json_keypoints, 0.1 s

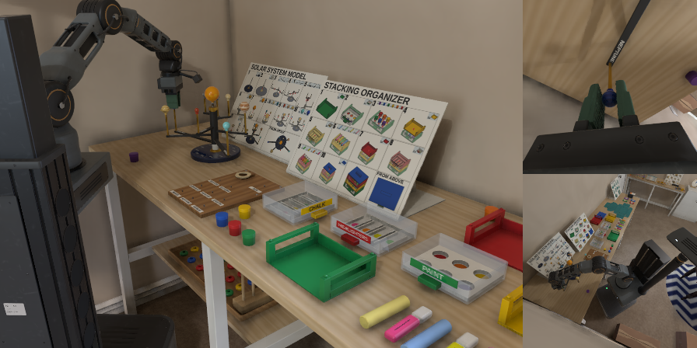R 590 -196 906, 0 0 -100, -100 4 0, 19. Base. Camera -1049 -607 1285, 93 6 -37, 5 -100 -2
{"arm": {"points": [589.8, -196.2, 1026.2, 609.8, -197.0, 906.3, 570.7, -195.3, 906.1]}, "base": [0.0, 0.0, 0.000]}

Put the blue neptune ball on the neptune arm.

{"arm": {"points": [589.4, -195.7, 1021.9, 606.9, -196.5, 901.9, 571.9, -195.0, 901.9]}}
